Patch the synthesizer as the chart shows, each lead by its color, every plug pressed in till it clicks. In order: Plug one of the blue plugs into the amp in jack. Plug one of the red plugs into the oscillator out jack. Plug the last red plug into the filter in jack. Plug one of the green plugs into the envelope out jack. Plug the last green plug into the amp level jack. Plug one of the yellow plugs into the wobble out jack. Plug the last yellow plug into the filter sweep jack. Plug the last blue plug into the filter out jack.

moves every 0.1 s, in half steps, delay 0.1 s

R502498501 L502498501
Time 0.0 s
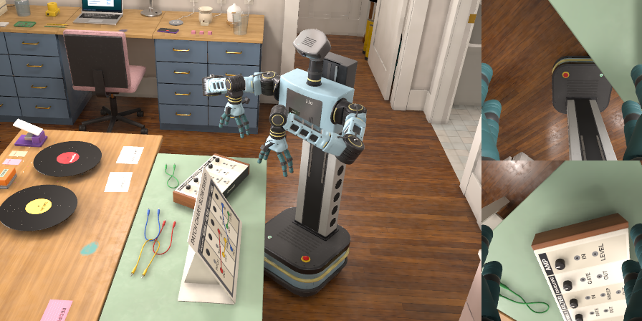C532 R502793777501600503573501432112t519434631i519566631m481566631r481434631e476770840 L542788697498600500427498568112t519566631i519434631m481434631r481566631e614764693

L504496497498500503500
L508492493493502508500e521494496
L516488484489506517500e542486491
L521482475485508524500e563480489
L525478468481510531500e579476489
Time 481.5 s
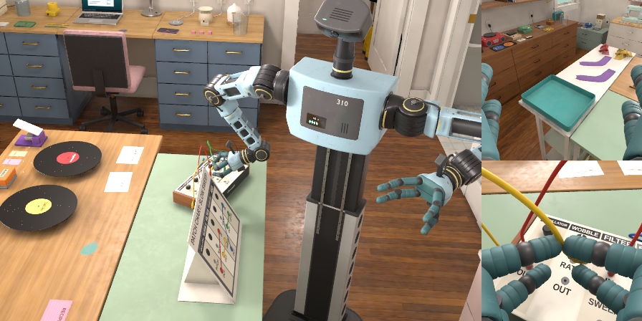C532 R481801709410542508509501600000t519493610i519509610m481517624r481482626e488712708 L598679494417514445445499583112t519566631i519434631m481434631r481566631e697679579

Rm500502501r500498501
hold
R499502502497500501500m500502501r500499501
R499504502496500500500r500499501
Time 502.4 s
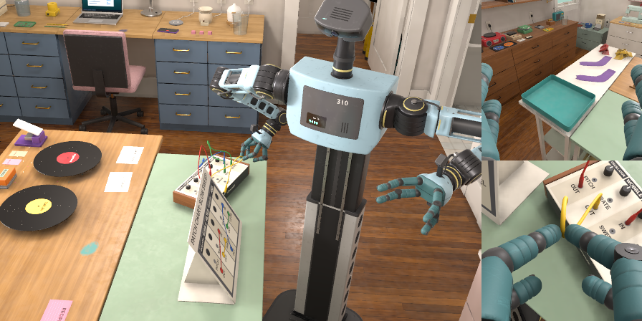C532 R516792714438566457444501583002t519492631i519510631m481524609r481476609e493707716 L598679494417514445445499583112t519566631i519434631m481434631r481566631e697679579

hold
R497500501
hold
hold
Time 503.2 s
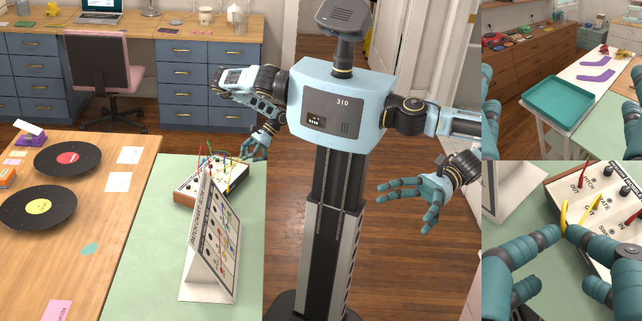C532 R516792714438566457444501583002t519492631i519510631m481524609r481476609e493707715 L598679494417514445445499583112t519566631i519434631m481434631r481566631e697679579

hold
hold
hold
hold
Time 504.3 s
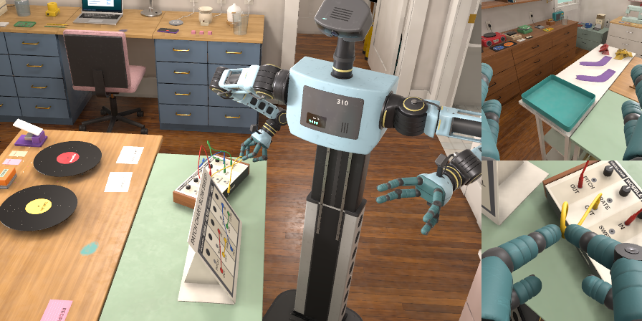C532 R516792714438566457444501583002t519492631i519510631m481524609r481476609e493707715 L598679494417514445445499583112t519566631i519434631m481434631r481566631e697679579

R497488498500500500500
R497482498
R495478497500502500500
R494478499
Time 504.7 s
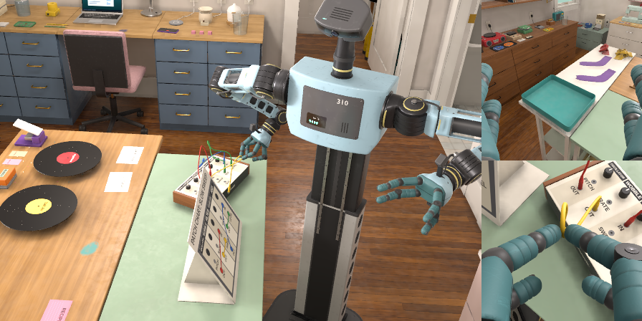C532 R515790714438566457444501583002t519492631i519510631m481524609r481476609e491706715 L598679494417514445445499583112t519566631i519434631m481434631r481566631e697679579

R494478499500504500500
R492478498
R492478498500504500500
R490478497500504500500
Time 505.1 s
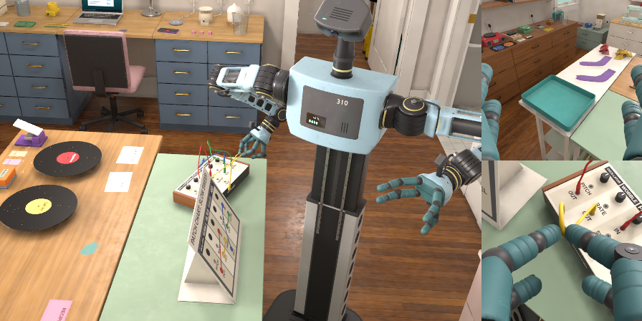C532 R514787714438566458445501584002t519492631i519510631m481524609r481476609e489704714 L598679494417514445445499583112t519566631i519434631m481434631r481566631e697679579

R490478497500506500500
R490478497500506500500
R488480498500506500500
R488480498500506500500
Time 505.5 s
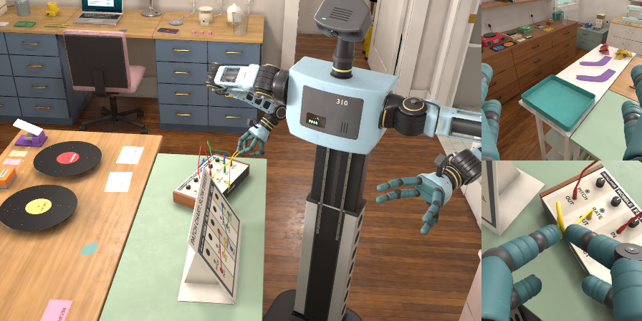C532 R512784713437567460448501585000t519493630i519508630m481524609r481476609e487701713 L598679494417514445445499583112t519566631i519434631m481434631r481566631e697679579

R484484496500506500500i500497499
R484484496500506500500
R484486496500506500500
R488490498
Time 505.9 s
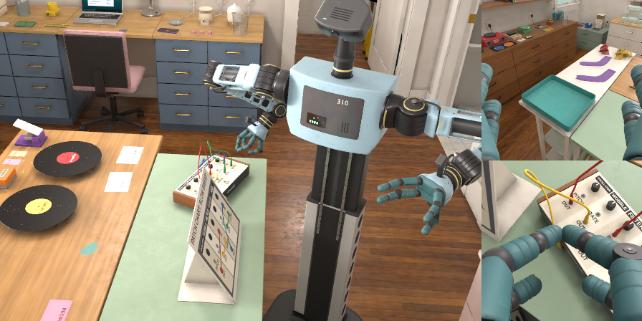C532 R510781713436567462450501587000t519493630i519507630m481524609r481476609e485699712 L598679494417514445445499583112t519566631i519434631m481434631r481566631e697679579

R492494498
hold
hold
hold
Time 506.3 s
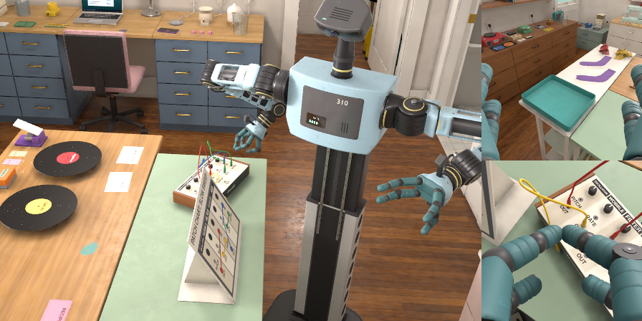C532 R509780712435567463452501588000t519493630i519507630m481524609r481476609e484699711 L598679494417514445445499583112t519566631i519434631m481434631r481566631e697679579

hold
hold
hold
R497508496504504497500t500490500i500511499m500498500r500502500
R496518491508506498500t500481491i500521485
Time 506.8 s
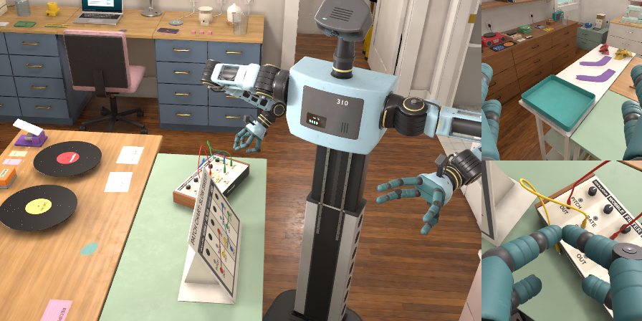C532 R509780712435567464452501588001t519491630i519509630m481524609r481476609e484699711 L598679494417514445445499583112t519566631i519434631m481434631r481566631e697679579

R492534482515510497500t500480483i500520483
R489546475520512497500i500512485
R487554470523516496500t500497489i500503490r500501500
R485556469524516497500t500505494i500496494
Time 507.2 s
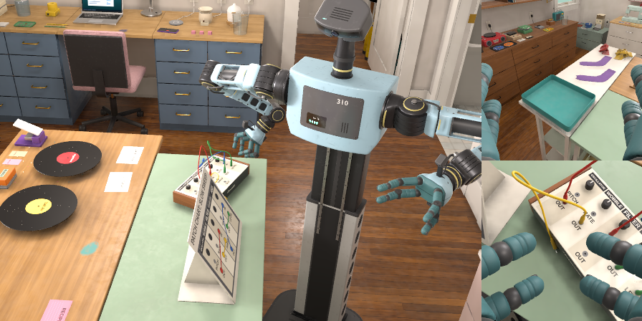C532 R507787709434571476458492590036t519474612i519526612m481522609r481478609e483700710 L598679494417514445445499583112t519566631i519434631m481434631r481566631e697679579

R486558467524516497500t500499500i500499500m500497499r500503499
R485560469525516496500t500501498i500499498m500499500r500500499
R484560466525518496500t500501498i500499498m500501500r500499500
R483562468525518496500t500502498i500499498m500501500r500499500
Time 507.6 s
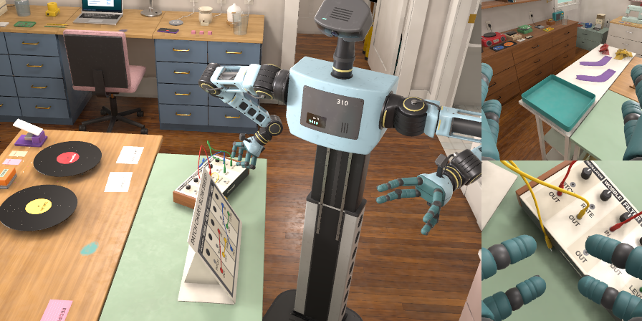C532 R505796705433574489465482592032t519476610i519524610m481521609r481478609e484703709 L598679494417514445445499583112t519566631i519434631m481434631r481566631e697679579

R482560467525518496500t500500499i500500499
R482560467525516496500t500502499i500497499m500496499r500504499
R484558466523516495500t500501500i500499500m500500501r500500501e506540485
R483560468525518496500t500502499i500496499m500497499r500503499
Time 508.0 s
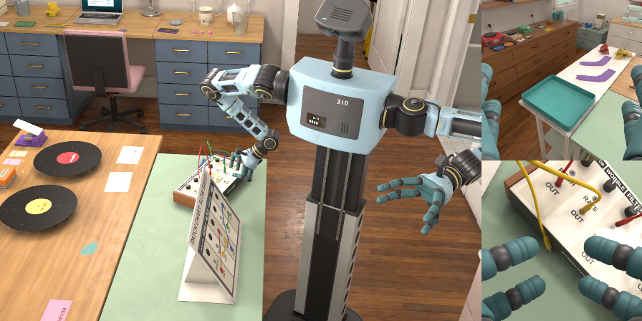C532 R502805701434575505473470591029t519477609i519522609m481520609r481480609e485708708 L598679494417514445445499583112t519566631i519434631m481434631r481566631e697679579

R484560466524518497500t500501500i500499500m500502500r500498500
R484558466524518497500m500502500r500498500
R487552470520514497500i500501501e524540493
R490540476516512495500e529530502
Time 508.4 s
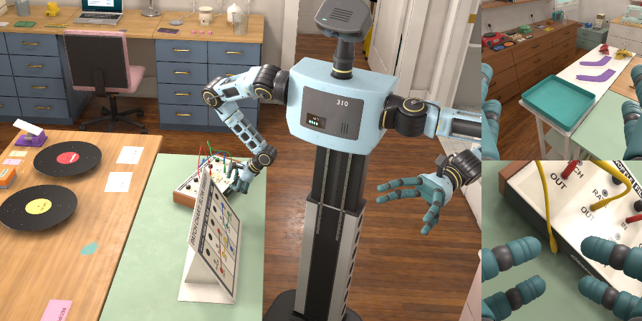C532 R500814696436574520481459589027t519478609i519521609m481522609r481478609e487716706 L598679494417514445445499583112t519566631i519434631m481434631r481566631e697679579

R493526487511508497500
hold
hold
hold
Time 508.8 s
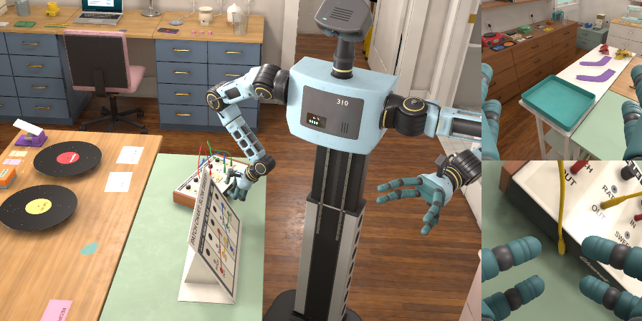C532 R499817694437574526483455588027t519478609i519522609m481522609r481478609e490718706 L598679494417514445445499583112t519566631i519434631m481434631r481566631e697679579

hold
R495506502t500505501i500495500m500495501r500505501
R491510504
R484518509t500505500i500495500m500495500r500505500
R480524512499500502500t500501499i500497499m500498499r500502499
